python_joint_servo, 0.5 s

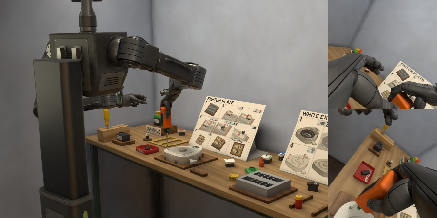R joints 67 17 -86 73 80 -46 -16, 555 41 231, -2 -2 -100, 38 93 -2, 35, tips 19 19 105, 16 69 107, 1 65 106, -10 65 102, -23 66 92. L joints -3 36 -35 125 -40 -43 145, 482 118 311, 68 -69 -25, -72 -69 -7, 70, tips 12 2 104, 20 -81 105, 5 -81 105, -8 -34 55, -18 -33 50. Torso joints 941. Base. Camera -1007 -1252 669, 75 63 -20, 64 -77 -3
right.servo_j([1.175, 0.305, -1.502, 1.275, 1.392, -0.806, -0.273])
right.gripper.move(0.035)
right.move_thumb(0.019, 0.019, 0.105)
right.move_index(0.016, 0.069, 0.107)
right.move_middle(0.001, 0.065, 0.106)
right.move_ring(-0.010, 0.065, 0.102)
right.move_little(-0.023, 0.066, 0.092)
left.servo_j([-0.059, 0.628, -0.618, 2.181, -0.705, -0.744, 2.532])
left.gripper.move(0.070)
left.move_thumb(0.012, 0.002, 0.104)
left.move_index(0.020, -0.081, 0.105)
left.move_middle(0.005, -0.081, 0.105)
left.move_ring(-0.008, -0.034, 0.055)
left.move_little(-0.018, -0.033, 0.050)
torso.move(0.941)
base.move(0.000, 0.000, 0.000)

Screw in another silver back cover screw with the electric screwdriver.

right.servo_j([1.177, 0.301, -1.491, 1.258, 1.430, -0.824, -0.340])
right.gripper.move(0.021)
right.move_thumb(0.012, 0.048, 0.094)
right.move_index(0.018, 0.060, 0.106)
right.move_middle(0.004, 0.047, 0.100)
right.move_ring(-0.009, 0.061, 0.101)
left.servo_j([-0.060, 0.627, -0.618, 2.181, -0.707, -0.744, 2.532])
left.gripper.move(0.071)
